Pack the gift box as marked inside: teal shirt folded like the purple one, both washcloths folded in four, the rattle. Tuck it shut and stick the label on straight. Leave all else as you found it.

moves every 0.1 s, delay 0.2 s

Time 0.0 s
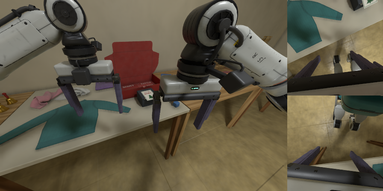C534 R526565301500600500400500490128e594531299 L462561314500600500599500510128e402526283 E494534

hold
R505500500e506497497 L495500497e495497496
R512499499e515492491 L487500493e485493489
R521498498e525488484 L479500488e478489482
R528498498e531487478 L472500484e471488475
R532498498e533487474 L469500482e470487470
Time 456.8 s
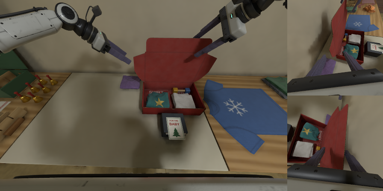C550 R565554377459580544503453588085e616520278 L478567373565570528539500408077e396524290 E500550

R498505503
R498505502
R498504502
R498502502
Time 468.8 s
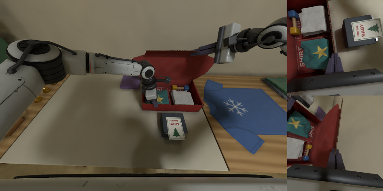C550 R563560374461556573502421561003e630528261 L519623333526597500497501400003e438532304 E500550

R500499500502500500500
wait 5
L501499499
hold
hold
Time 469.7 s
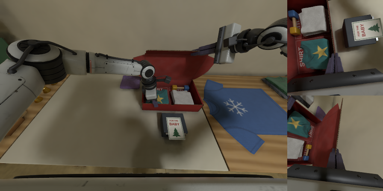C550 R564560374461555574502420561003e630529260 L519623333526597500497501400003e438532304 E500550

R500499501504501500500 L500499500
R500500501507501500500
R500500501509501500500
R500500501511501500500
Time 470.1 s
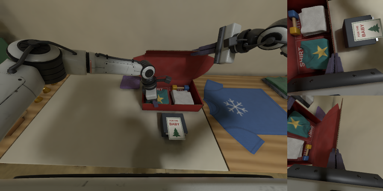C550 R563560374461553575502419558003e630529259 L520623333526597500497501400003e438532304 E500550

R500501501512501500500
R500501500511501500500
R500501500511501500500
R500501499512501500500
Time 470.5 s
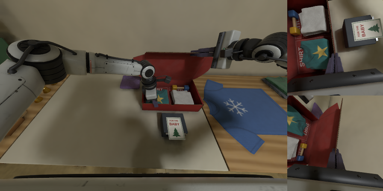C550 R563561374461542582502411546003e632532256 L519623333526597500497501400003e438532304 E500550

R501501499512501500500
R501500500511501500500
R500500500510501500500
R499500500509500500500e500519496
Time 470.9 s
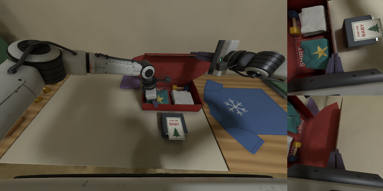C550 R563562373461528588501405531003e633538253 L519623333526597500497501400003e438532304 E500550

R499500500508500500500
R499499500508501500500
R500499501507501500500
R501499501507501500500
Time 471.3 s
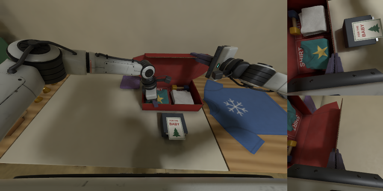C550 R563562373461518590501402520003e633547251 L519623333526597500498501400003e438532304 E500550

R501499502509501500500
R501500502510501500500
R501501501511501500500
R501500501511502500500
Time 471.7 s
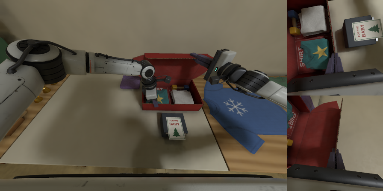C550 R563562373460509591500401510003e630562248 L520623333526597500498501400003e438532304 E500550

R502500501509502501500
R501500501506501501500
R500500501504501500500
hold
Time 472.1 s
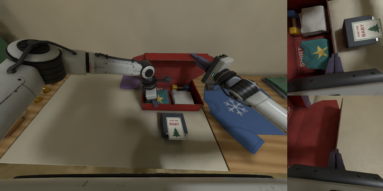C550 R564563373461498592500400498003e624575245 L520623333525597500497501400003e438532304 E500550

hold
hold
hold
R499499500504501500500
R499499500507501500500
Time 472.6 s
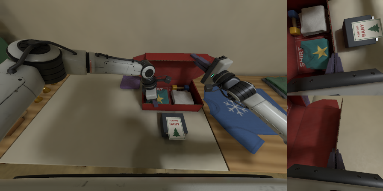C550 R564563373461497592500400496003e624576245 L520623333526597500497501400003e438532304 E500550

R499500499509501500500
R500500499510501500500
R500501500511501500500
R500501501512501500500
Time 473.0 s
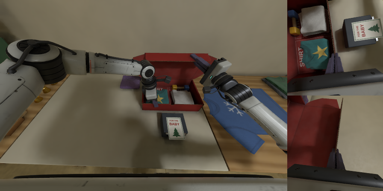C550 R563563373461489591499401488003e619584243 L520623333526597500497501400003e438532304 E500550

R499501501512501500500
R499500501511501500500
R500500501511501500500e488510503
R500500501511501500500
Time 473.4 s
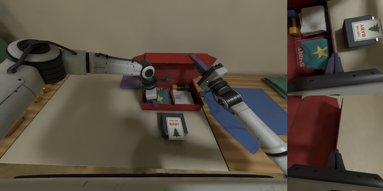C550 R563564373461475589499404472003e612591242 L519623333526597500497501400003e438532304 E500550

R500501501511501500500
R499500501511501500500e492504508
R500500501511501500500
R501500502511501500500e495500511
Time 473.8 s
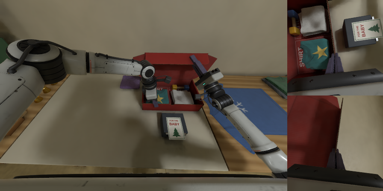C550 R563565374461462584499409458003e609593245 L519623333526597500497501400003e438532304 E500550

R500500502510501500500
R500499501509501500500
R499500500507500500500e495500509
R499500501505500500500
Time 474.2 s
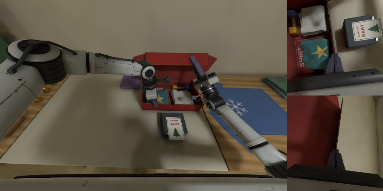C550 R564566374461450578498416445003e607593250 L520623333526597500497501400003e438532304 E500550

R500500500503501500500
hold
hold
R499499500
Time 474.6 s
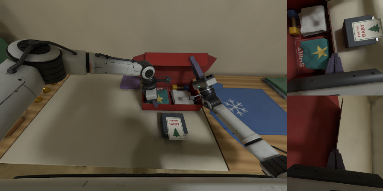C550 R564566374461446575498419441003e607592251 L520623333526597500497501400003e438532304 E500550

R499499500501500500515
R500499500500500500504e503497501
R501499500499501500507e506496500
R501500500496501500500e508495497
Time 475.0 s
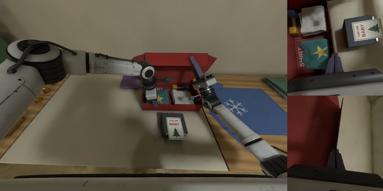C550 R563565374461447575498419441015e607592251 L520623333526597500497501400003e438532304 E500550

R500502500494500500500e509495494
R500501499494500500504
R500499498494500500513e509494495
R501502499494500500500
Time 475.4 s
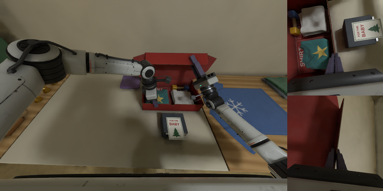C550 R563564374461452579498415447016e611590249 L520623333526597500497501400003e438532304 E500550

R502502498494500500505
R502501498494500500500
R501501498495500500503
R500501498496500500500
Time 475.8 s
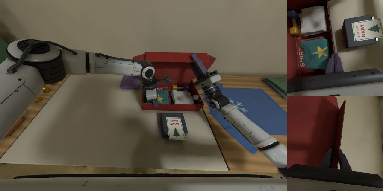C550 R564565373461460583498410456028e614588246 L520623333526597500497501400003e438532304 E500550

R500500499497500500500
R500500499
hold
hold
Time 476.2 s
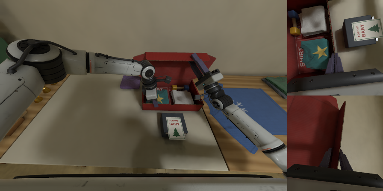C550 R564565373461463585498409460032e615587245 L520623333526597500497501400003e438532304 E500550

R502502496499500500504
R504504491497500500505
R505505487495499500500
R506505485495499501507
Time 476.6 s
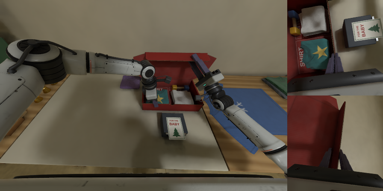C550 R565565371462465586498408462032e616587243 L520623333525597501497501400003e438532304 E500550

R507505483495500501500
R507505483495500500500
R508505483495500500500
R508503482496500500500
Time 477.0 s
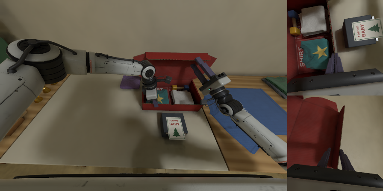C550 R567568364461472588499405469039e620585234 L520623333526597500497501400003e438532304 E500550

R507501484498500500500
R506501486498500500500
R504500489
R502499492499500500500
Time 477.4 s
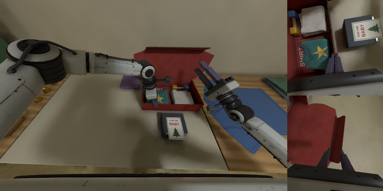C550 R571569357461477589499403474039e623581226 L520623333526597500497501400003e438532304 E500550

R502500497
hold
R500500500
hold
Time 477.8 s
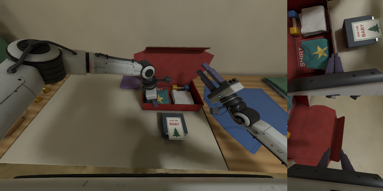C550 R571569355461478589499403475039e624580224 L520623333526597500497501400003e438532304 E500550

L500500500499500500523
hold
hold
hold
hold
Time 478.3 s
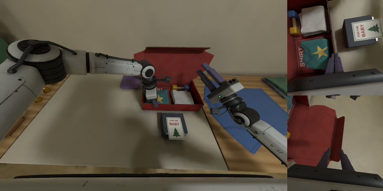C550 R571569355461478589499403475039e624580224 L520623333526597500497501400003e438532304 E500550

hold
hold
hold
hold
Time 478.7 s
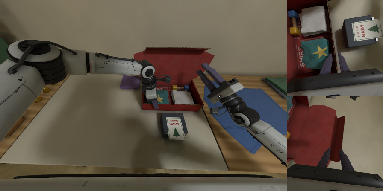C550 R571569355461478589499403475039e624580224 L520623333526597500497500400026e438532304 E500550

hold
R504499499497500502504 L500498500
R508499498493501504500 L500495500
R510500496490502505500 L499492500
R511499495488502507500 L498491499
R512499495487502507500 L498490499
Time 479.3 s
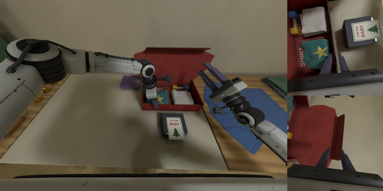C550 R574569354463484592504401484043e623580221 L520621333526597500497500400026e438531304 E500550

R512499495487502507505 L498489500500501500505
R512499496487502507500 L497488500
R512499496486502507500 L496487500500500500500
R512499496486503507500 L495487500
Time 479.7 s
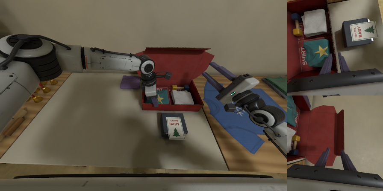C550 R580568352467499594514401504048e621583217 L518616333526597499496500400026e436529304 E500550

R511498496487503507505 L495486501e496490499
R510498497487502507500 L495486502500499499500e493489498
R510499498487502507505 L494486502500497498504
R510499499487502507500 L489485504501495496500
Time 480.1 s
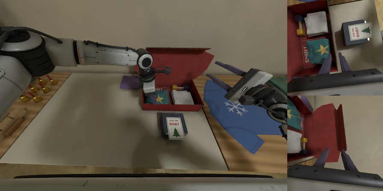C550 R584568350470515594525406524053e620584218 L516610333526596500497501400031e433525303 E500550

R511497499487502507504 L484482506501494495505
R511498501487502507500 L478480508501492494500
R511498503487502507505 L474480509502492494505
R511498505487502507500 L471480511502492494500
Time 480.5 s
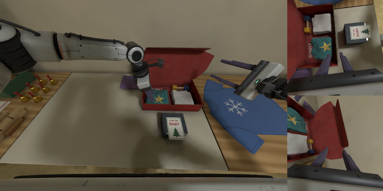C550 R589567350470531590536416541062e625577222 L509602336533594504507502400040e422521301 E500550

R512497505486503506504 L470478512501492495506e467492486
R512497506486503506500 L469478512501492495500e469493485
R511497507487502507504 L470479511501493494505e468496483
R508498508487502507500 L472479510501493494500
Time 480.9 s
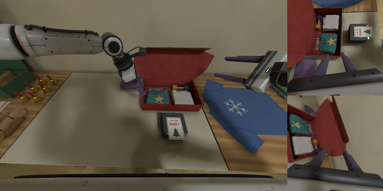C550 R594566352469546583546430555071e632566229 L496593341540591512520504402051e406518294 E500550

R507499509487502507507 L476478509501492495507
R507500509487502507500 L482480507501492495500
R507501509487503507508 L487482509501493495510
R505501511487503507500 L491482515501493495500
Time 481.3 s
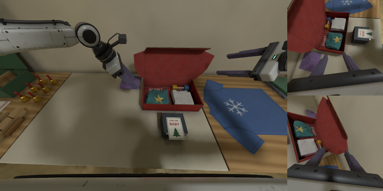C550 R598565356465558574554449566082e635553237 L486583345546587519531504405063e395517287 E500550

R503501514487502507508 L494482521501493495510
R504500517488502507500 L497483527501494495500e504497502
R505499518488502507508 L500484533502494495510
R506500519487502506500 L503484537502493496500
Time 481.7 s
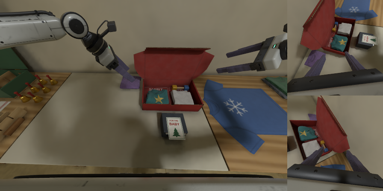C550 R600566361461568562562469573098e630555253 L483575353550583525541502409083e394517286 E500550

R505501521487502506507 L505485539501493496508
R504501521488503506500 L507486539501494496500
R503501519490503505503 L508489535502495496504e520501512
R502500514492502504500 L507491528502496497500e517499509
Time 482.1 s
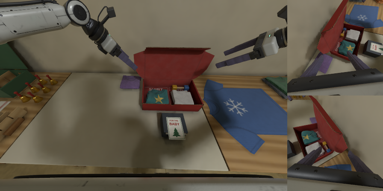C550 R602566370455574549566491575113e621551272 L485568370553579531550501413101e401518291 E500550

R501499510494501502500 L504493520501496498500
R501499505497501501500 L502496510
L501499503501499499500
hold
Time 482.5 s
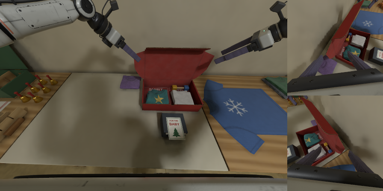C550 R602566375452577542567501574116e615545280 L487566379554577534554500416105e408518295 E500550

hold
R500501501
R499502502 L501502501
R498504502 L503503502
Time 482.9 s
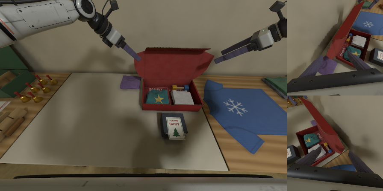C550 R602566375452577543567501574116e616546280 L487566379554576535554500416105e407518295 E500550

R498505503 L504504503
R498504503 L503504503
R497504502 L503504502
R497504502 L503504502
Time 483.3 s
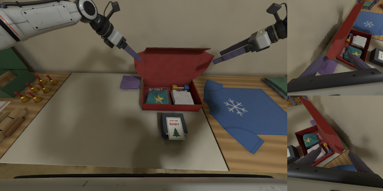C550 R601568376452577543567501574116e615546281 L488568380554576535554500416105e408519295 E500550

R497504503501500500500 L503504502
R497504503 L503504502
R497504502 L503505502
R497504502 L503505502
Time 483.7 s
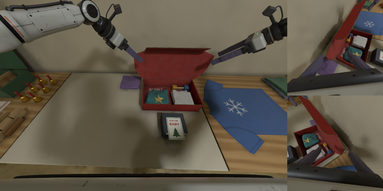C550 R600570377452576543567500574116e615547281 L490569381554576535554500416105e410520296 E500550

R497504503 L503504502
R498505503 L503504502
R498504503 L503504502
R498504502 L503504503
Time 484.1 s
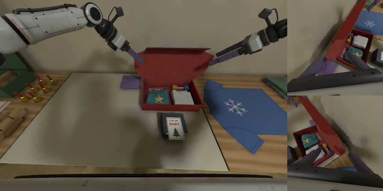C550 R599572378452576543567500574116e614548281 L491571382554576535554500416105e411521297 E500550

R497504502 L503505503
R497504503 L503505502
R497504503500500499500 L503504502
R497503502 L502504502
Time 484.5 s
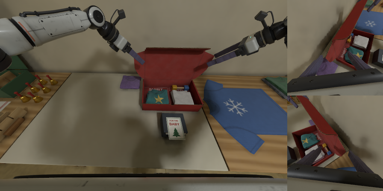C550 R598573379452576543567500574116e613549282 L492573383554576535554500416105e413522298 E500550

R497504502 L503504502
R497504503 L503504502
R497504503 L503505502
R498504503 L503505502
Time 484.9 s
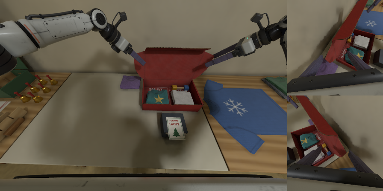C550 R596575380453577543567499574116e612549282 L494575384554576535554500416105e414524299 E500550

R498505503 L503505502
R498505502 L503505502
R497504502 L503504502
R497504503 L503504502
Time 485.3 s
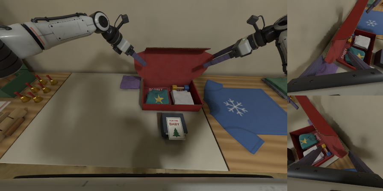C550 R595577381453577543567499574116e612550283 L495577385554576535554500416105e416525299 E500550

R497505503 L503504502
R497504503501500500500 L502505503
R498504502 L502504503
R498503501 L502503501
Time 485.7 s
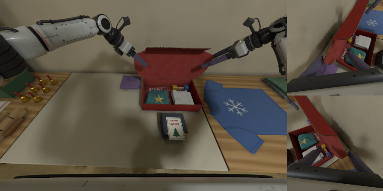C550 R594579383453577544567499574116e611551283 L496579386554576535554500416105e417526300 E500550

L502502500
hold
hold
hold
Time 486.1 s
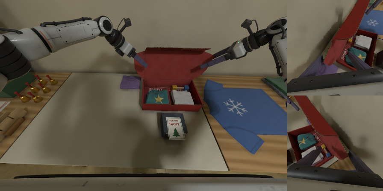C550 R593580383453576544567499574116e611551283 L497580386554576535554500416105e418527300 E500550

R501500499500501499491 L500499499500499501493
R501500498500502499476 L500500497500498502480
R501501497499502498500 L500500496500497503500e500488498
R501501496499502497461 L499500496500497503468
R500500495500502497500 L500500495500497503500
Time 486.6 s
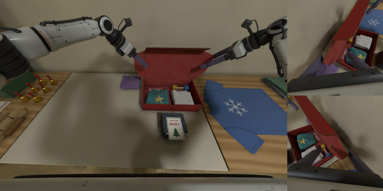C550 R594580382455577545569498573116e612552282 L497580386552577536556501417105e418524300 E500550

R499501495500502497472 L502500494500496504478
R498501496499502497500 L502501494501496504500
R498502496499502498487 L502501495501497503488
R499502496500502498500 L500501496500496503500
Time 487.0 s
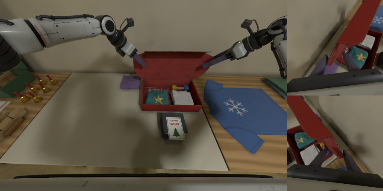C550 R594580380460579546571495570063e614553280 L497580384546580539560505420060e418519299 E500550

R499502496500502497487 L501501495500496503488
R499501495499502497500 L501501495500496503500
R498501495499502497487 L500502495500496503490
R498501495500503497500 L501501496500496503490
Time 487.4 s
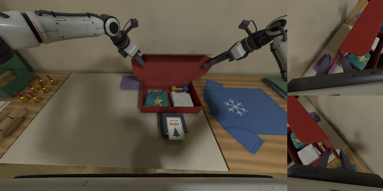C550 R594581379465581547573492568037e616554278 L497580382540581542565508424037e419515299 E500550

R498500496500503498490 L502502495500496503486
R498500497500503498490 L503501495500496502500
R498500497501502498492 L502501495500496501490
R498499497501502499500 L502501496501497501490
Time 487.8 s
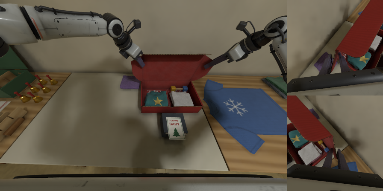C550 R594581377470583547576490565017e617555276 L497581380534583545569511428028e421512298 E500550

R501499498 L500501498501497501490
L500501500500498500494
R500500500500500500500 L500500500500500500500
hold
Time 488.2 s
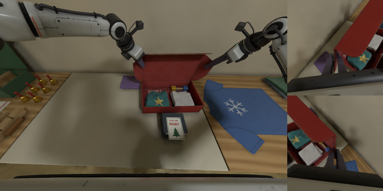C550 R593581375472583548577489563009e618556274 L497581378531583546571512431018e421511298 E500550

hold
hold
hold
hold
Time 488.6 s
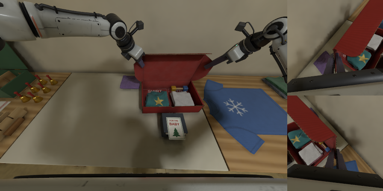C550 R593581375472583548576489564009e618556274 L498581378532583546571512430008e421511298 E500550

R500500500500500500495
hold
hold
L499500500500499500492
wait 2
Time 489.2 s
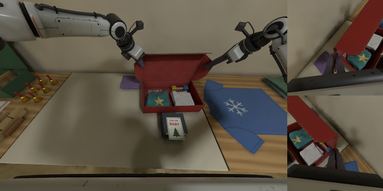C550 R593581375470583547576491564003e618556275 L498581378532583546571511430008e421511298 E500550

hold
R502500500501502498500
hold
hold
